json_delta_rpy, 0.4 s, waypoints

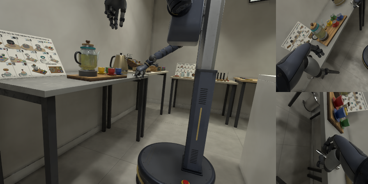R 419 -320 790, 28 -20 -94, 58 81 0, 10, tips 17 29 106, 17 65 108, 7 44 74, -10 41 66, -21 39 60. L 301 381 1090, 0 0 -100, -82 58 0, 47, tips 15 -16 125, 23 -77 125, 6 -77 126, -10 -40 66, -21 -39 59. Base. Camera -29 1023 931, 31 -93 -19, -94 -33 7

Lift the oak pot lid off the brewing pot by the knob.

{"right": {"position": {"x": -17.3, "y": -3.6, "z": 25.6}, "rotation": {"roll": 0.0, "pitch": 0.1, "yaw": 0.0}, "thumb": {"thumb_x": 0.0, "thumb_y": -0.2, "thumb_z": 0.0}, "index": {"index_x": 0.0, "index_y": -0.8, "index_z": -0.8}, "middle": {"middle_x": -0.1, "middle_y": 0.2, "middle_z": -0.6}, "ring": {"ring_x": 0.0, "ring_y": 0.0, "ring_z": 0.2}, "little": {"little_x": 0.6, "little_y": 0.2, "little_z": -0.5}}, "left": {"position": {"x": 0.0, "y": 0.1, "z": -0.1}, "thumb": {"thumb_x": 0.0, "thumb_y": -0.1, "thumb_z": 0.0}, "index": {"index_x": -0.1, "index_y": -0.8, "index_z": 0.7}, "middle": {"middle_x": 0.0, "middle_y": -0.1, "middle_z": 0.0}, "ring": {"ring_x": -0.1, "ring_y": 0.0, "ring_z": -0.5}, "little": {"little_x": -0.6, "little_y": -0.1, "little_z": -0.6}}}
